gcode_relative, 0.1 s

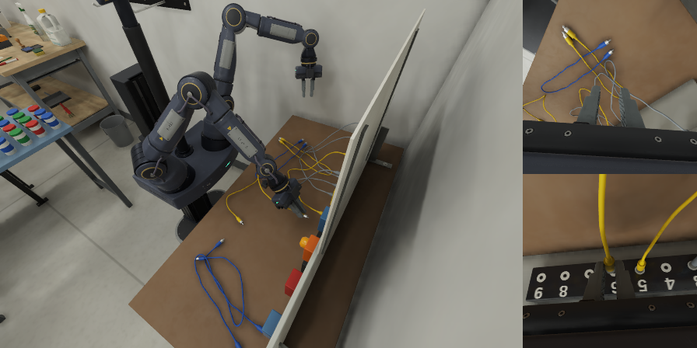R 597 -33 905, 64 -2 -77, 3 100 0, 12. L 379 464 1057, 17 -25 -95, 83 55 0, 25. Base. Camera 753 -469 1652, -39 53 -76, 85 53 -6

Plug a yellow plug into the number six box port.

T1 G91 G1 X9.1 Y0.3 Z-6.4 A0.0 B0.0 C0.0 S0.5
T2 G91 G1 X0.3 Y-0.1 Z-0.1
